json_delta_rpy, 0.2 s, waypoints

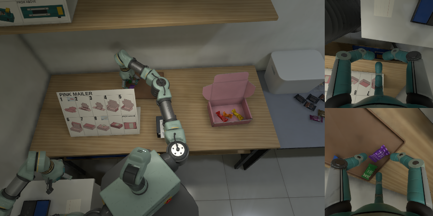R 643 -337 69, 0 0 -100, 60 80 0, 61, tips 0 -39 146, 33 19 146, -33 19 146. L 340 253 160, 0 0 -100, -1 100 0, 21, tips 0 18 132, 16 -10 133, -16 -9 133. Base. Camera -172 3 1192, 41 -29 -86, -64 -77 -4

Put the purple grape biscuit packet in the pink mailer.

{"right": {"position": {"x": -6.1, "y": -3.9, "z": -13.8}, "rotation": {"roll": 0.0, "pitch": 0.0, "yaw": 22.0}, "grip": 0.44, "thumb": {"thumb_x": 0.0, "thumb_y": 0.3, "thumb_z": -0.2}, "index": {"index_x": 1.1, "index_y": 0.6, "index_z": 0.3}, "middle": {"middle_x": -1.1, "middle_y": 0.6, "middle_z": 0.3}}, "left": {"position": {"x": -0.1, "y": 0.1, "z": 0.0}, "rotation": {"roll": 0.0, "pitch": -0.1, "yaw": 0.0}, "grip": 0.14, "thumb": {"thumb_x": 0.0, "thumb_y": -0.5, "thumb_z": 0.0}, "index": {"index_x": 0.1, "index_y": 0.0, "index_z": 0.0}, "middle": {"middle_x": -0.6, "middle_y": 0.2, "middle_z": -0.2}}}
